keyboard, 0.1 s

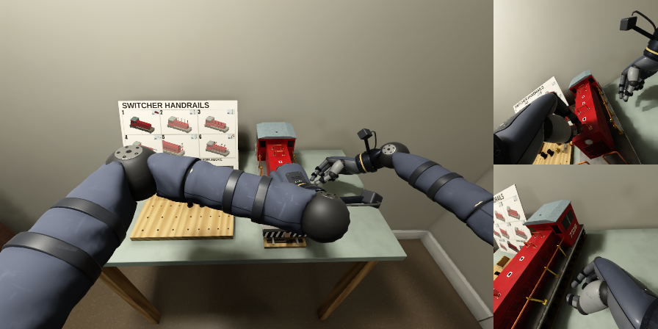R 228 486 485, -74 59 -31, -17 29 94, 4, tips 15 32 125, 16 60 125, 6 43 74, -10 40 66, -21 39 59. L 107 394 357, -2 92 40, 16 40 -90, 0, tips 15 -43 124, 17 -52 125, 6 -43 68, -10 -40 61, -22 -41 54. Base. Camera 1374, 0 65 76, 100 0 0

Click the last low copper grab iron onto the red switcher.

L> f1 w1
